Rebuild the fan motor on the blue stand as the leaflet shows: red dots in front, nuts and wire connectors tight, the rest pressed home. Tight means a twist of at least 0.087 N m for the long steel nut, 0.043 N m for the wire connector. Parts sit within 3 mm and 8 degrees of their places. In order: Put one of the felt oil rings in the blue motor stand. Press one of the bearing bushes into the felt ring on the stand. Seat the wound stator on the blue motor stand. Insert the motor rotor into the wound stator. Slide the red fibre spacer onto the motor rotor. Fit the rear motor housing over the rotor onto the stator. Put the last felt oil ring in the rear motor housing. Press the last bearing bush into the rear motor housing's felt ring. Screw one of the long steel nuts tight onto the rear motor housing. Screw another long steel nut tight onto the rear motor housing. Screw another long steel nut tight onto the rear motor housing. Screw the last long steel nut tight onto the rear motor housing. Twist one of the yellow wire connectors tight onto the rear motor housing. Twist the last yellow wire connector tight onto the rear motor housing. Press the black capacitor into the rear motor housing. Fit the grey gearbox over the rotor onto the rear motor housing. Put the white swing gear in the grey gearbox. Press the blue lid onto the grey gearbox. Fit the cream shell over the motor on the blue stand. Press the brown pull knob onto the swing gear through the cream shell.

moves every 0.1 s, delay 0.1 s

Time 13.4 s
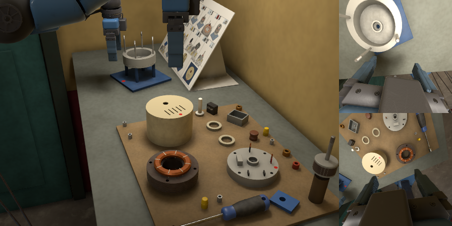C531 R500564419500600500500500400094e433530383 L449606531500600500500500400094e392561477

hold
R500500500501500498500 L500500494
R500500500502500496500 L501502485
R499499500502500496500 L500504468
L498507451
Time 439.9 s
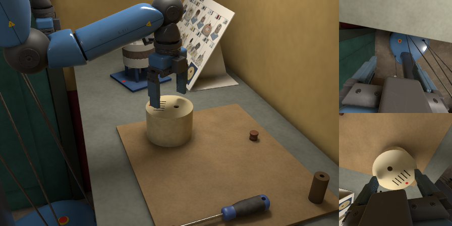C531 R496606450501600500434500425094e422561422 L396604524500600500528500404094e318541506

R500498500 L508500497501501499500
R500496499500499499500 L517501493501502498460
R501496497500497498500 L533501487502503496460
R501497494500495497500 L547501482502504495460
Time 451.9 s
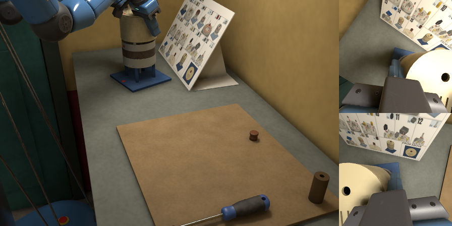C531 R485588535533590528565500424000e427553451 L460588564533590528565499424000e372563518

R496479505 L502480496
R495474504 L502475496
R495469504 L503469495
R495466500500501499500 L504467492
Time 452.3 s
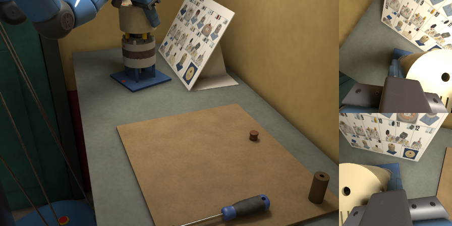C531 R485579535533590528565500424000e428552453 L460579564533590528565499424000e375563519

R495467493500502499500 L506470486500503501500
R495478479500504500500 L508480473501506501500
R495490465500507500500 L508490461501508501500
R494499458499508499500 L509499455500509501500
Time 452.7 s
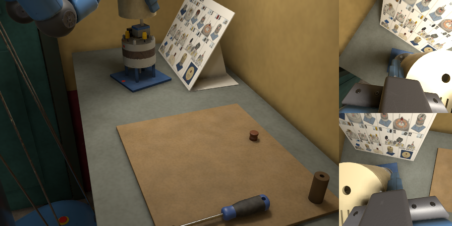C531 R485567529534590527562501421000e428552453 L461567559534590527562499422000e381563522

R495505457499509499500 L509505453500510500500
R496510458499509499500 L509510453500510500500
R497513460499509500500 L511512455501509501500
R499515461499508500500 L514514456500509501500
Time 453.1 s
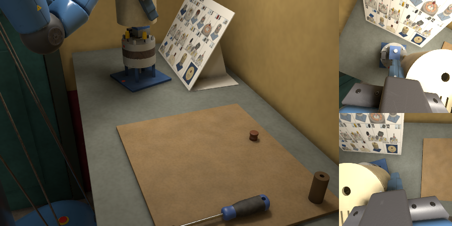C531 R484570509537590523551501414000e423558440 L464569541537590522552499414000e378563520

R501517461499508499500 L516517456500510500500
R501518462499509499500 L516519457500510500500
R501520462499509499500 L515520457500509500500
R502522463499508499500 L515522457500509500500
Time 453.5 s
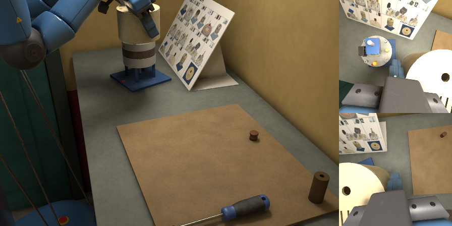C531 R486577490539590518539501408000e415562427 L470577525540590517540500408000e377563520

R503523464499508499500 L516523457500509500500
R505523465499508499500 L517524457500509500500
R506524466499508499500 L518524458500509500500
R507525468499508499500 L519525459500509500500
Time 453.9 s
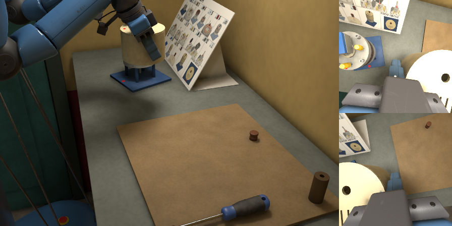C531 R488588472541590513528501404000e406563416 L477587508541590512529500404000e380563519

R508525470499508499500 L519525460500509500500
R509526471499508500500 L519526461500509500500
R511526472499507499500 L519526462500508500500
R510527472499507499500 L519526462500508500500
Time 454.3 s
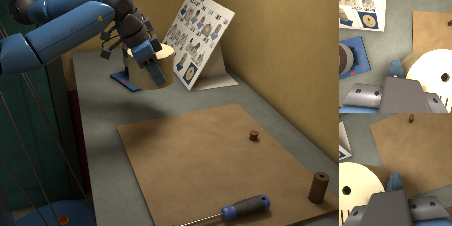C531 R492599456542590508516501401000e399563412 L485599494542590507517500401000e387562516

R510527472499507500500 L518527463500508500500
R510528473499507499500 L519528463500508500500
R510529474499507499500 L519530463500507499500
R510529476499507500500 L517530465500507499500
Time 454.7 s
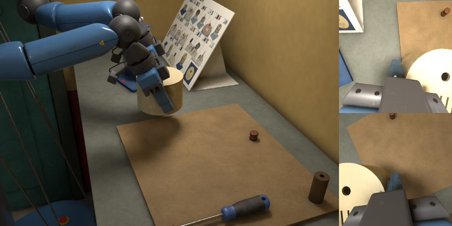C531 R497612442543590504506501400000e396562413 L494612480543590503506500400000e396560511

R510528480499506500500 L514527469500506500500
R508521489499504499500 L510521477500504500500
R505513497499502499500 L506514485500503499500
R503507502 L502508490
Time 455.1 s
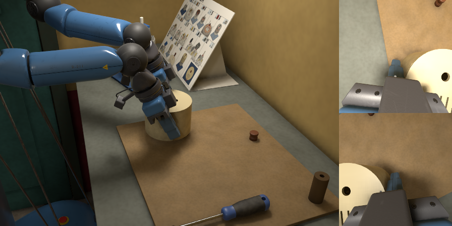C531 R500625432543590500498501400000e397562414 L501624470543590499499500400000e405557506

R501503505 L500504492
R501502505 L499502493
R501501505 L500501493
R501501505
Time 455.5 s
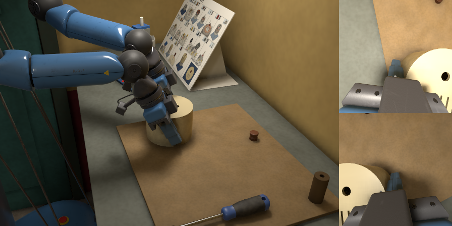C531 R501627431544590499498500400000e398562415 L501627469543590498497499400000e406557505

hold
hold
R500500498 L501500501
R500498492 L501498508501500501500
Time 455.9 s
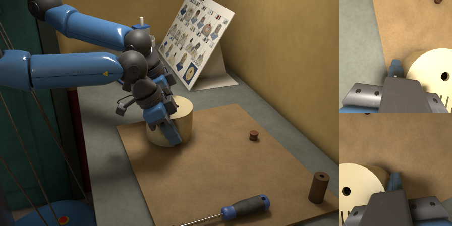C531 R501628431544590500498501400000e398562415 L501627469544590498497499400000e406557505

R499490492499502501500 L500492512501499501500
R497481496 L497484514501497501520
R497478498499502500500 L493472525501494501500
R498478498500502500500 L489462536501491502500
